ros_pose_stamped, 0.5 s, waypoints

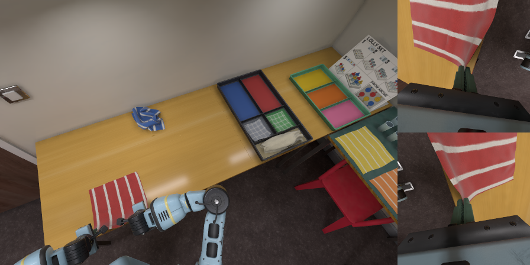R 467 -119 886, 35 0 -94, 94 0 35, 3. L 466 113 883, 35 0 -94, -94 0 -35, 3. Base. Camera 264 -270 1943, 41 -22 -89, -40 -91 4
right_pose: {position: {x: 0.4668, y: -0.1189, z: 0.8855}, orientation: {x: 0.696, y: 0.696, z: 0.123, w: 0.126}}
right_gripper: {position: 0.0026}
left_pose: {position: {x: 0.4662, y: 0.1130, z: 0.8834}, orientation: {x: -0.696, y: 0.696, z: -0.125, w: 0.128}}
left_gripper: {position: 0.0026}
base: {forward: 0.0000, left: 0.0000, turn_left: 0.000}

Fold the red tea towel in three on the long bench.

right_pose: {position: {x: 0.4890, y: -0.1192, z: 0.9126}, orientation: {x: 0.705, y: 0.705, z: 0.055, w: 0.058}}
right_gripper: {position: 0.0000}
left_pose: {position: {x: 0.4881, y: 0.1129, z: 0.9104}, orientation: {x: -0.705, y: 0.704, z: -0.057, w: 0.057}}
left_gripper: {position: 0.0000}
